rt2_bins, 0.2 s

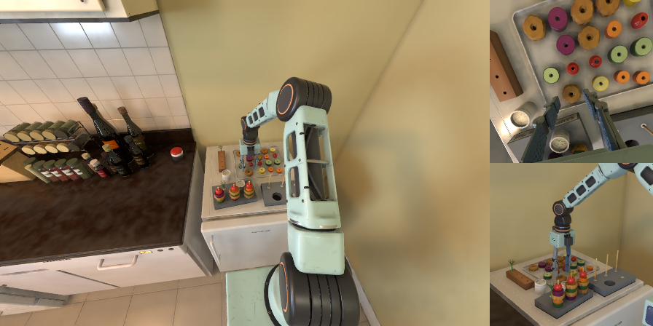R 603 31 59, 0 0 -100, -1 -100 0, 55. Base. Camera 0 126 718, 69 -8 -72, -12 -99 0

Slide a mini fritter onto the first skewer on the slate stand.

0 128 128 118 128 128 128 153 128 128 128
